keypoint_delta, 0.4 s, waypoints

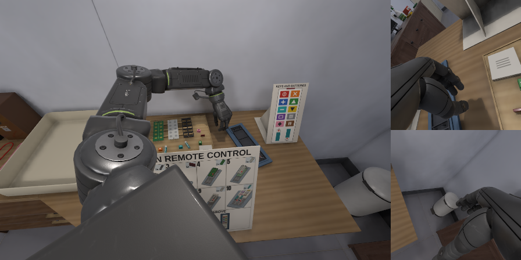R 457 220 68, 0 100 0, 80 0 60, 81, tips 13 -10 103, 18 89 104, 3 89 105, -11 90 102, -24 88 86. L 103 509 457, 0 100 0, -51 0 86, 17, tips 13 -25 105, 20 -54 105, 5 -54 105, -8 -34 55, -18 -33 50. Base. Head 53 49. Camera 600, 0 76 65, 100 0 0

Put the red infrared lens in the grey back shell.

R500500500 L445543510510500509487500491t500501500i500500500m500500500r500500500l501500500 B500500500
